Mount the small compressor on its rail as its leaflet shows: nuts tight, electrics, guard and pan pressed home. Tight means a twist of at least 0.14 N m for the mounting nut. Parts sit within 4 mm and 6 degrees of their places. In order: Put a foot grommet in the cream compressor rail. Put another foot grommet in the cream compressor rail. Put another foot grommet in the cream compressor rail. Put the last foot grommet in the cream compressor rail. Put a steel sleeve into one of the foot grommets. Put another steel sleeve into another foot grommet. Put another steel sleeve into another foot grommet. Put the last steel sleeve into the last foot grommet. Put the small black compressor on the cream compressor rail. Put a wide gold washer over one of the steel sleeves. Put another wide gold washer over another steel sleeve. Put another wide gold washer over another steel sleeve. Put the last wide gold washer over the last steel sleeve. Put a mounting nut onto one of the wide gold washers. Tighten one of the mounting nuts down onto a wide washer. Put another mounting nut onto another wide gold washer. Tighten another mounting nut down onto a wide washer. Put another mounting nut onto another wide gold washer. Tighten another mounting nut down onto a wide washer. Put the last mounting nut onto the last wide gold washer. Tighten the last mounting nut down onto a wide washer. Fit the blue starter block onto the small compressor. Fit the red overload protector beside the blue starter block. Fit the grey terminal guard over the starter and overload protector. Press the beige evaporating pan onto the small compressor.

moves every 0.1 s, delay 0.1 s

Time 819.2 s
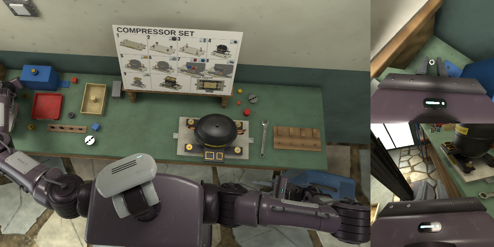C571 R565815294411540523525500597024e602707257 L304827412469575558589500546021e354740311

L500502499500500500500
L499502499500500500497
hold
L498502498500500500497
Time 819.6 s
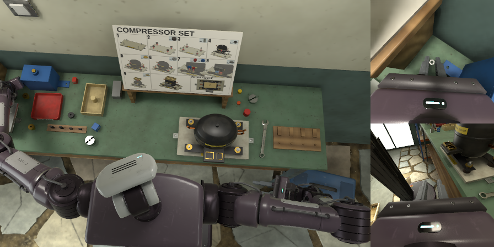C571 R565815294411540523525500597024e602707257 L304827412470575559589500546015e354740311

hold
L499502499499500500497
hold
L499502499500500500497
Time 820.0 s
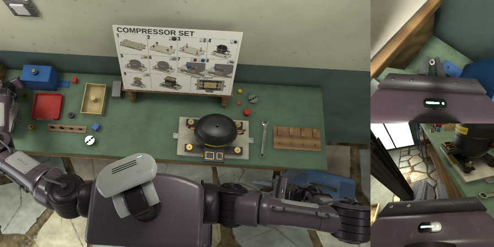C571 R565815294411540523525500597024e602707257 L304827412470575558589500546014e354740311

hold
hold
L499500498
L499498498
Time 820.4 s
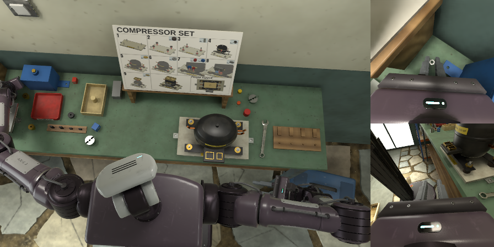C571 R565815294411540523525500597024e602707257 L304827412470575559589500546014e354740310

L499495499
L500492499
L500489499
L500487499
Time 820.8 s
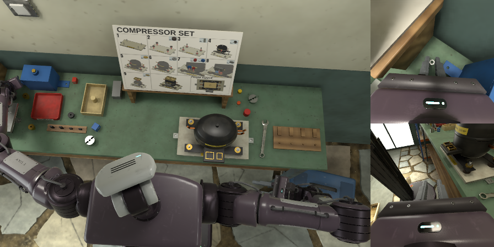C571 R564815294411540523525500597024e602706257 L304825412470575558589500546014e353738309

L501486499
L500485500
L500484499
L501484499
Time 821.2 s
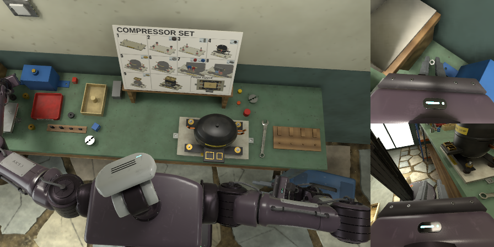C571 R564815294411540523525500597024e602706257 L304819412470575559589500546014e351735307

L501485497
L501486497
L501489497
L501492497
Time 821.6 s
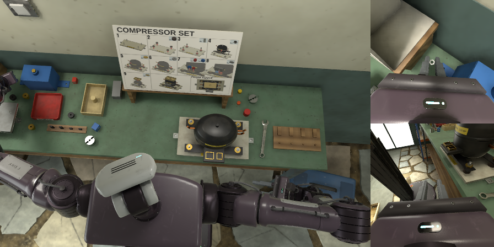C571 R565815294411540523525500597024e602706257 L304813411470575558589500546014e350733304

hold
L500498499
hold
hold
R500498499 L500497499
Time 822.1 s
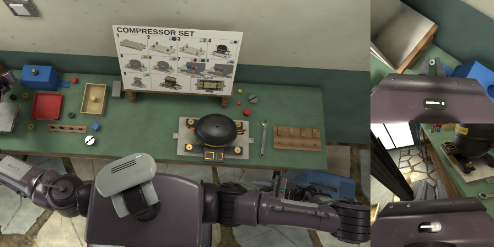C571 R564815294411540523525500597024e602706257 L304812411470575558589500546014e349732304

R500494499e500494500 L500492499e501493502
R501487499e500487500 L500485499e501486502
R501480499e500481500 L501479499e501482501
R501475499e499476499 L501475498e500479501
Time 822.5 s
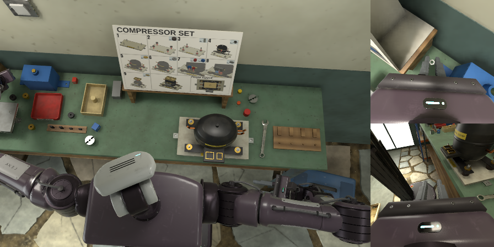C571 R564809294411540523525500597024e602701257 L304806411470575558589500546014e349727303

R500474499e499476499 L500474498e500477501
R500478499e500479500 L500477499e501479502
R500479499e500480501 L501479499e501480502
R500480499e500481500 L501479499e501481502
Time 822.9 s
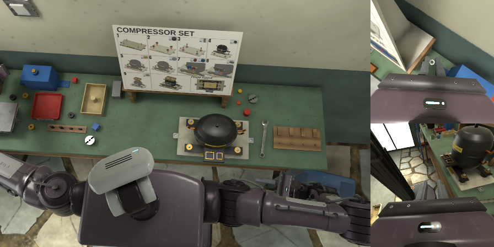C571 R564799294411540523525500597024e602690257 L304796411470575558589500546014e349717303

R500481499e500481500 L500479499e501481502
R500481499e501482501 L500481498e501481502
R500480499e500481500 L501479499e501480502
R501481499e500482500 L501480499e501481502
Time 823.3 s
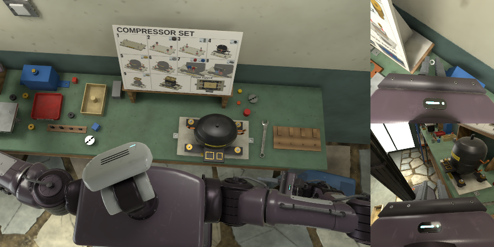C571 R564790294411540523525500597024e602681257 L304787411470575558589500546014e349708303

R501481499e500482500 L501481499e501483502
R500483499e501484501 L500483499e501483503
R500489499e502489502 L500487499e502484504
R500496499e502496502
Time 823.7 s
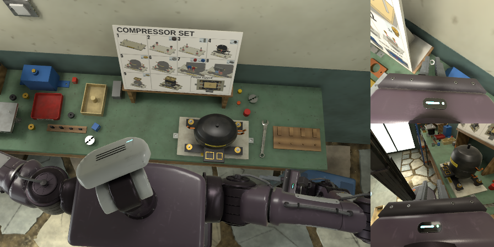C571 R564783294411540523525500597024e602674257 L304780411470575558589500546014e349700304

R501499499
hold
hold
hold
L505499495
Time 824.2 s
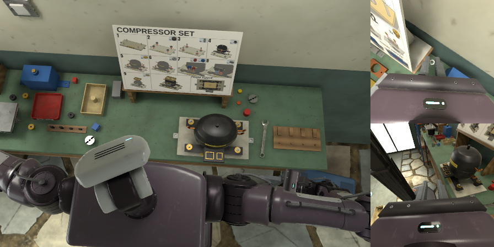C571 R565783294411540523525500597024e602674257 L304780411470575558589500546014e349700304

L513500490500501500500
L523500483500503500500
L531501477500504500500
L535501474500504500500
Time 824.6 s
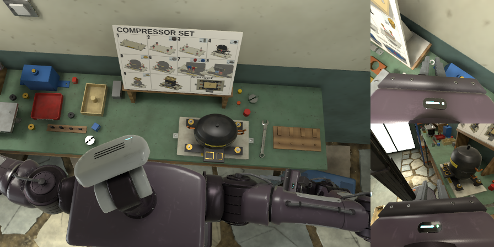C571 R564783294411540523525500597024e602674257 L310780407471575559590500544014e347698298

L536502473500504500500
L537502473500504500500
L537502474500504500500
L537502474500504499500
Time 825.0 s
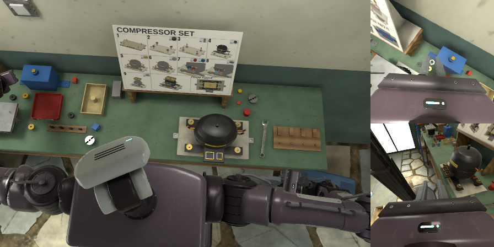C571 R565783294411540523525500597024e602674257 L328781394475575561593501538014e343696282

L538503473500505499500
L537503474500505500500
L537504475500504500500
L539505478500503500500
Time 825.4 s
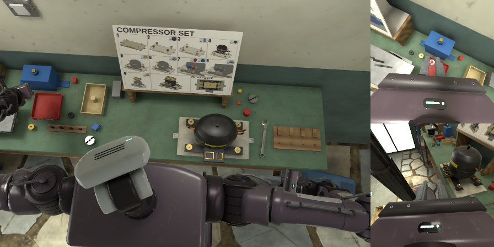C571 R565783294411540523525500597024e602674257 L345783382479575562595500532014e343693273

L540506481499503500500
L541506484500503499500
L541506484500503499500
L541506484500503500500
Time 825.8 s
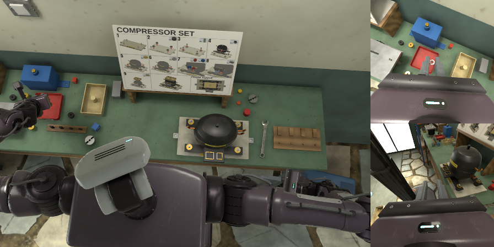C571 R565783294411540523525500597024e602674257 L363786374482576563596500527014e343693272

L542507484500503500500
L542507484
L541506485500502500500
L541506485500503500500
